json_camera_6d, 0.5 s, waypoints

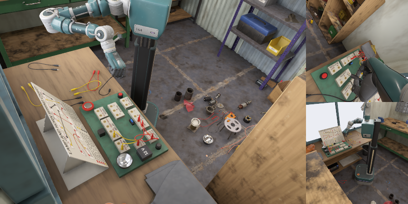R -191 -124 1155, -29 76 59, 80 52 -28, 0, tips 18 35 106, 19 55 108, 6 45 63, -10 43 56, -22 42 51. Base. Camera 1791, 14 -66 -74
{"arm": {"position": [-0.191, -0.124, 1.155], "rotation": [0.521, -0.392, 0.758, 0.804, 0.523, -0.282], "gripper": 0.000, "thumb": [0.018, 0.035, 0.106], "index": [0.019, 0.055, 0.108], "middle": [0.006, 0.045, 0.063], "ring": [-0.010, 0.043, 0.056], "little": [-0.022, 0.042, 0.051]}, "base": [0.000, 0.000, 0.000]}

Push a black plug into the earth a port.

{"arm": {"position": [-0.191, -0.010, 1.141], "rotation": [0.441, 0.177, 0.880, 0.644, 0.621, -0.447], "gripper": 0.000, "thumb": [0.019, 0.043, 0.102], "index": [0.020, 0.047, 0.103], "middle": [0.006, 0.045, 0.063], "ring": [-0.011, 0.043, 0.056], "little": [-0.022, 0.042, 0.051]}, "base": [0.000, 0.000, 0.000]}
